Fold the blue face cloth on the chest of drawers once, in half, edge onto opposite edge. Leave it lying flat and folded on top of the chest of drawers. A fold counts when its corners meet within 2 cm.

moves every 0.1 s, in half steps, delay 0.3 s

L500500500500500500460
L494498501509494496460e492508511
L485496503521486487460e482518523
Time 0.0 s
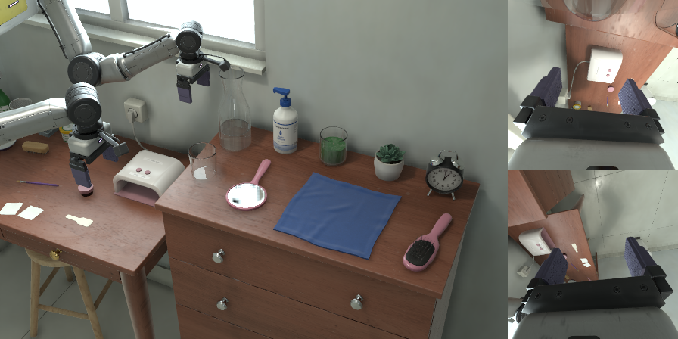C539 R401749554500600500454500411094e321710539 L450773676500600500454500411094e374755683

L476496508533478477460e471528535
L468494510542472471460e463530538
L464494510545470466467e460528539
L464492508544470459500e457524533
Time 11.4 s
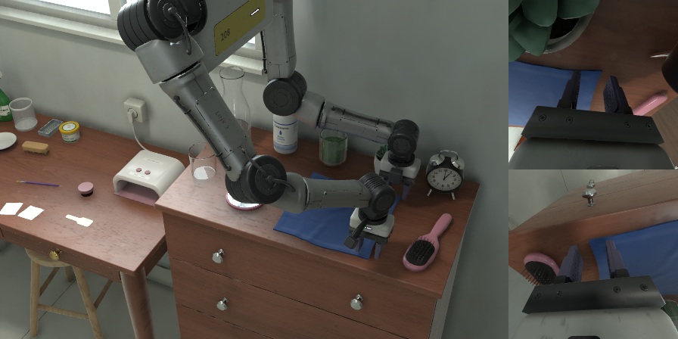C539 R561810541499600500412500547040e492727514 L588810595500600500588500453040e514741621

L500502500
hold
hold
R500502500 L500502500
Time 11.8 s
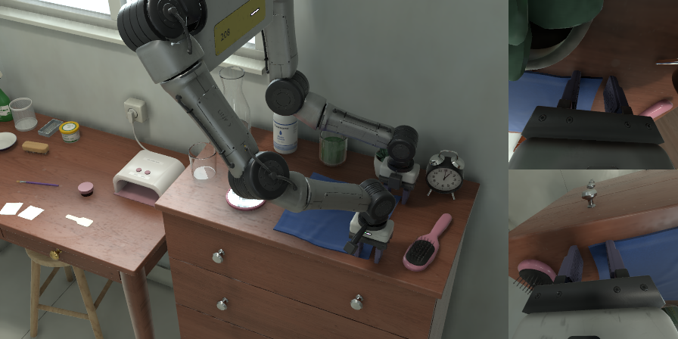C539 R561813541500600500412500547040e494727517 L588813595500600500588500453040e515741621

R500504500 L500504500
L500506500
L500506500
R498504502500500498492 L498506502500500500492
R495504503 L495504503
R493502505500500500484 L491504504500500498484
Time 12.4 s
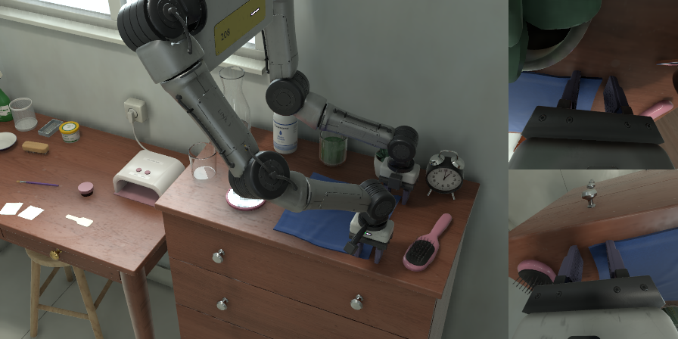C539 R561813541500600500412500547040e494727518 L589813595500600500588500453040e516741621

R491504504 L489506504
R491504502500500500488 L491504504500500498480
R491502502 L493504503
R491504502500500500493 L491506504500500500491
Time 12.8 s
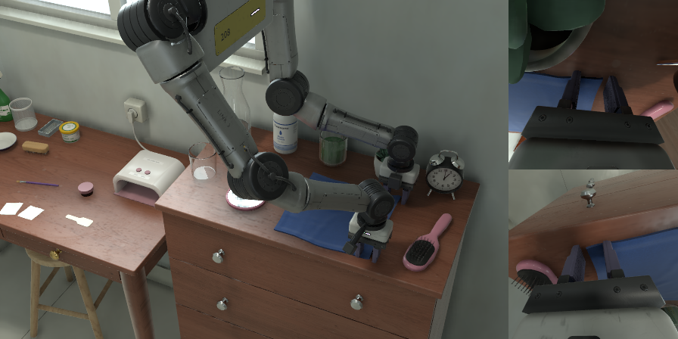C539 R561813541500600500412500547028e493728517 L588813595500600500588500453036e515741621

R489504502 L489506504
R491504502500500500495 L491506504500500500495
R489506504 L489506506500500500495
R489506502 L491506504
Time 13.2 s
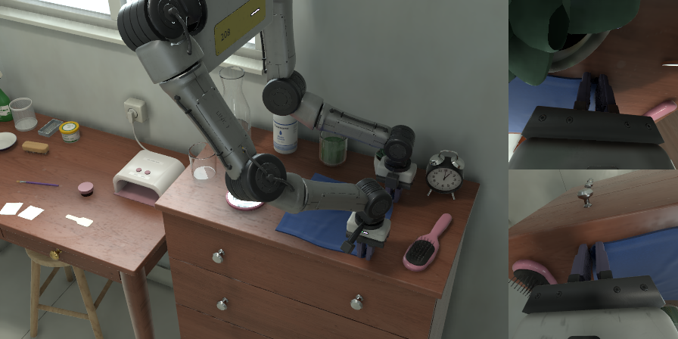C539 R559813542500600500411500547009e492728517 L586813596500600500588500453009e513742622

hold
hold
hold
R494508501
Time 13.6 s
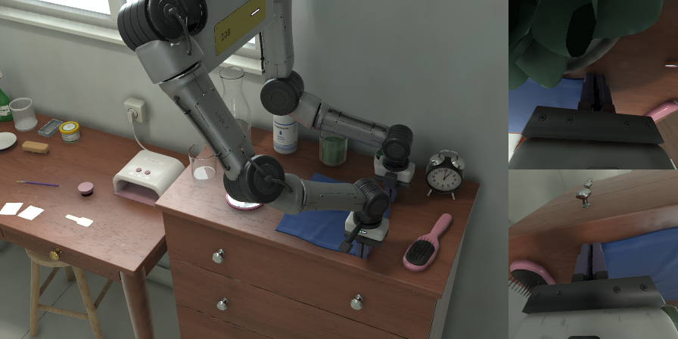C539 R559813543500600501411500547004e491729516 L586813596501600500588499453005e512742622

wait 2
R489488502 L491488504
R485468503498500500500 L486468508500500500500
R478450508498500498500 L480450509
R473442515498500498500 L475440512498498498500
R460442521497500495500 L462442519499498496500
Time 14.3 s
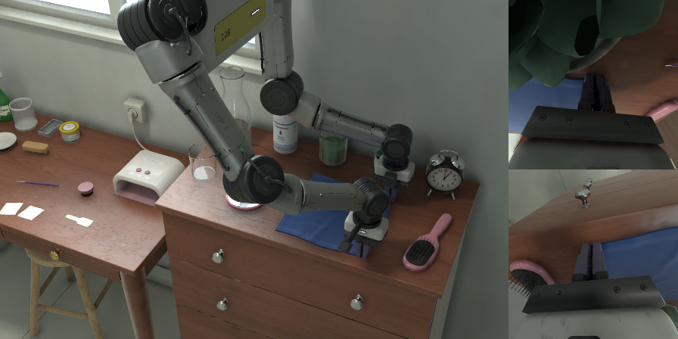C539 R558812543500600501411500547004e490729515 L585812596500600500588500453005e511742622

R446448527497500495500e465498457 L450448528499500494500e432496526
R435458535497500493500e464500463 L439458532497500493500e431496553
R430466538495500493500 L435466533495500493500e428492560
R423480543495500493500e461508481 L428480538495500493500e419486552
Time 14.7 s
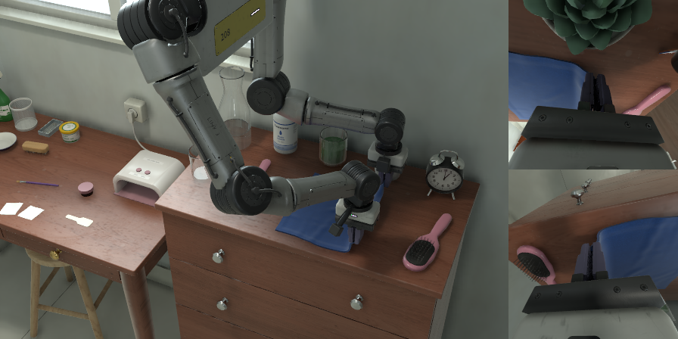C539 R552801546503600499411503546004e483730508 L580801599503600499589497454005e501742624

R419490542495500493500e471502480 L426490537495500493500
R419504540495500493500e483498481 L426504537495500493500e418476548
R421514541495500493500e490496488 L428514538496500491500e429472566
R428528538495500493500e492500497 L432528536498500491500e439470564
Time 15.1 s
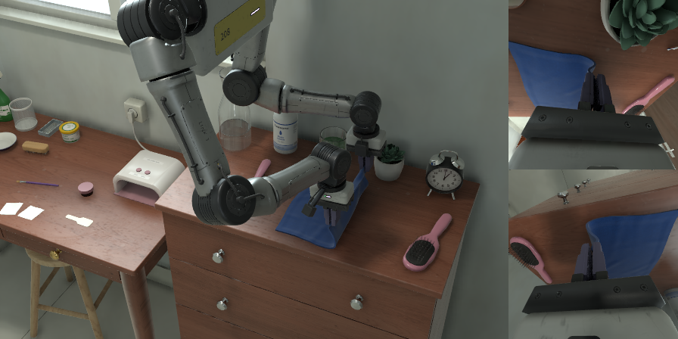C539 R537793554508600496412509546004e475730501 L566793606508600496588491454005e486740634

R435538535497500493500e510496500 L439538532497500493500
R444548528497500493500e538488501 L449548525497500495500
R457552523e554482506 L460552521497498495500
R473548515498498498500e545488512 L475546516
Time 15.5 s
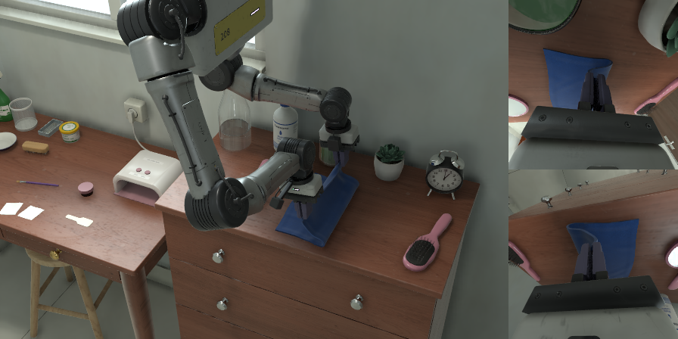C539 R521796562514599492413516546004e472730499 L551796614514599494588485454005e470734646

R484536507e528494513 L484536509498500498500
R491520502e515498507 L493520503
hold
L500500500
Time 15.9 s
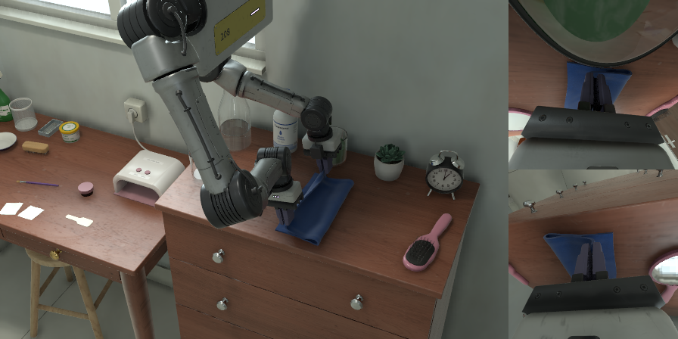C539 R512806567517598491413520545004e481728500 L542806618517598492587481455005e464731650

hold
L500502500
R498506502500502498500e504498503 L502506500500502500500
R495510503500504498516e509498506 L502510500500504500515
R495508503e507498505 L500508502
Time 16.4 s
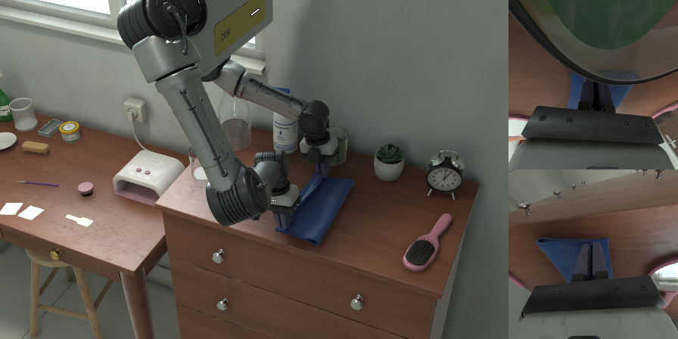C539 R510809568517598491413519545004e483728501 L541809619517598491587480455005e464731651

R495502503500502500536e506500503 L495504503500500500535
R493500505e506498503 L493500505
R491500506e506498503 L489500506
R488498508e506498503 L486498508
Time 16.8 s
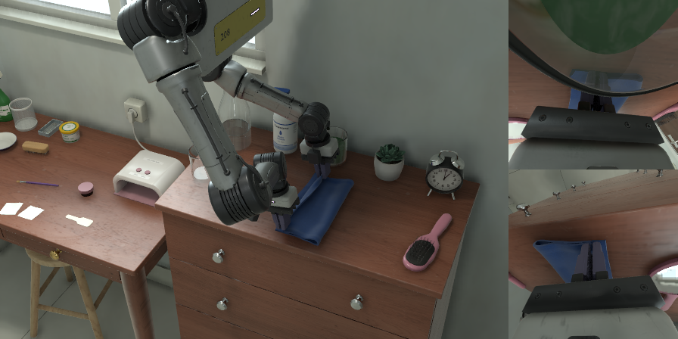C539 R510810568518598491414520546006e484727502 L541810619517598491586481454005e465731651

R484498507e508498503 L484498507
R487496506 L489496506
R493490505500500500510 L493490503500500500510
R495470503503500507500 L496472501503500507500
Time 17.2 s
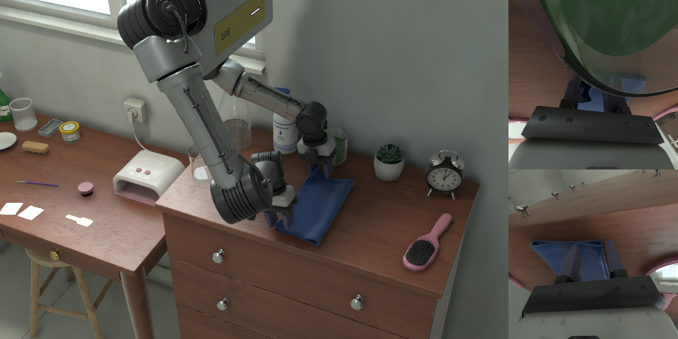C539 R508810569518598491414520547041e485727503 L539810620517598491587481454040e463730652

R498450502506498511520 L498450502506500511520
R503432492507498516500 L506432501507500516500
R508424489509500518500 L512424500509500518500
R513424486509500518500e526460458 L519424497509500518500
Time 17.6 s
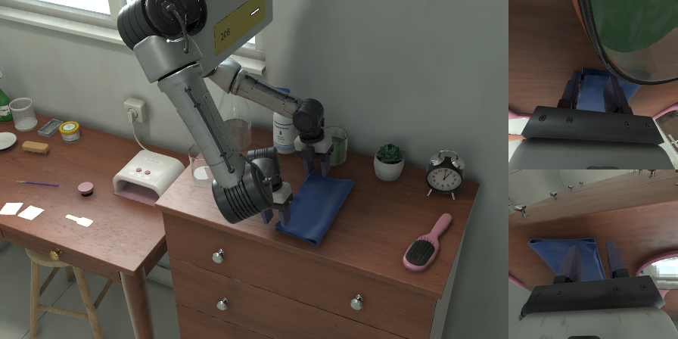C539 R506807571516598491414518547040e486726502 L537807621516598492587482454040e461729653

R515432486507500516500e525462464 L521432496509500516500
R508458489504500509500e514476478 L515458497
R503484496 L506484501
hold
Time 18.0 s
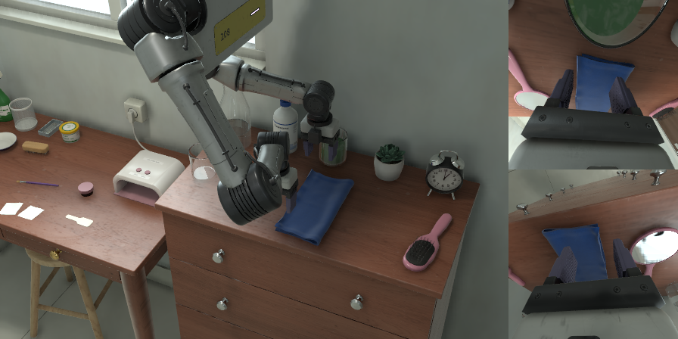C539 R507792569504600498412505547060e490719494 L539792621504600498588495453060e463730651

hold
hold
hold
hold
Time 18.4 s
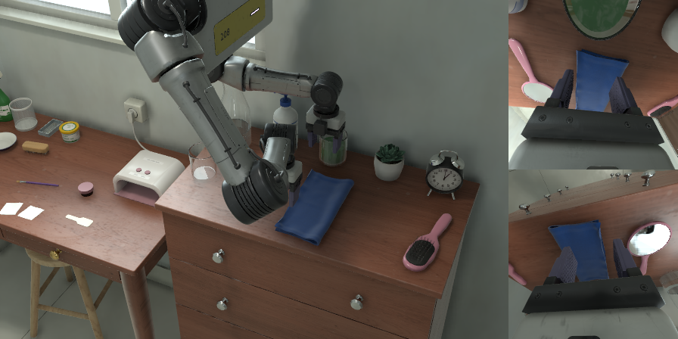C539 R508786567500600500412501547060e492716491 L541787621500600500588500453060e465732650

hold
hold
hold
hold
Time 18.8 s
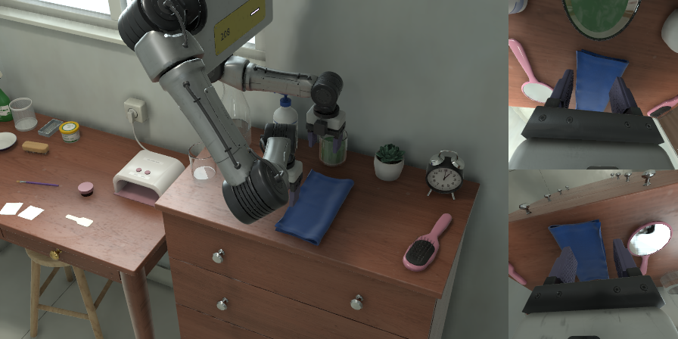C539 R508786567501600500412501547060e492716491 L541787621500600500588500453060e465732650

hold
hold
hold
hold
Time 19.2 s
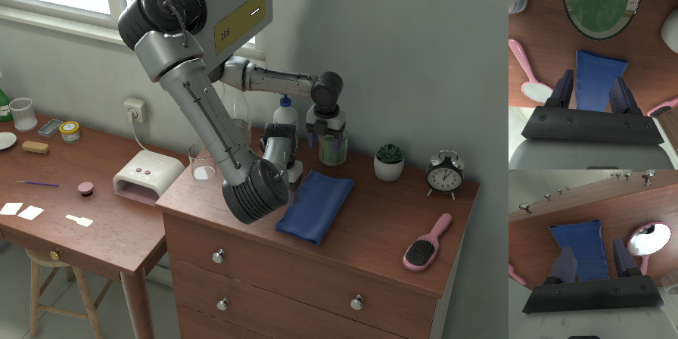C539 R508786567501600500412501547060e492716491 L541787621500600500588500453060e465732650

done
